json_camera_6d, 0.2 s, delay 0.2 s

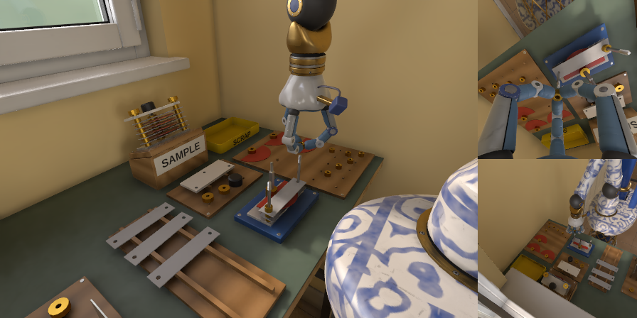R 124 -20 539, 5 87 49, -99 -3 15, 10, tips 0 -13 131, 12 6 132, -11 6 131. Base. Camera 365, -5 -87 -49
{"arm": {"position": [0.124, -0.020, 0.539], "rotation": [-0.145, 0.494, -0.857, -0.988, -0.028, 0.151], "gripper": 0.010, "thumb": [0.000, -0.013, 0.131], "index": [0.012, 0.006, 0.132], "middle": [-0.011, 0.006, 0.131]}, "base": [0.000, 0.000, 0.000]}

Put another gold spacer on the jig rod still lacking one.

{"arm": {"position": [0.123, -0.012, 0.541], "rotation": [-0.145, 0.490, -0.860, -0.988, -0.031, 0.149], "gripper": 0.000, "thumb": [0.000, -0.008, 0.128], "index": [0.002, 0.001, 0.125], "middle": [-0.003, 0.001, 0.125]}, "base": [0.000, 0.000, 0.000]}
